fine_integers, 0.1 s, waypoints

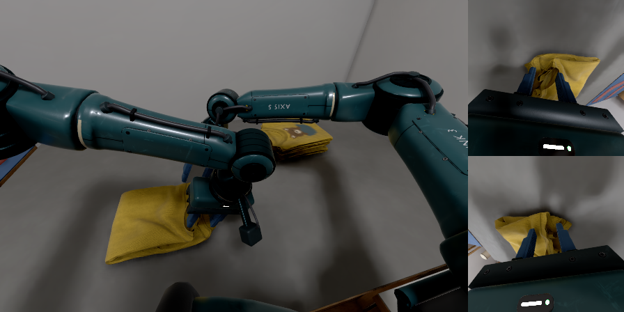R 472 -6 841, 0 41 -91, 0 -91 -41, 40. L 343 -12 839, 17 41 -90, -3 91 41, 40. Base. Head -14 39. Camera 112 -21 1194, 75 -19 -63, -25 -97 0
47194,-634,84111,-27149,-30,-59,4049,34298,-1167,83885,110,29045,6230,4031,0,0,0,-2491,6810

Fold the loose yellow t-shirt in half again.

47187,51,87157,-29064,-7,-55,4049,34368,-435,86898,165,29453,3427,4031,0,-49,0,-2478,6836
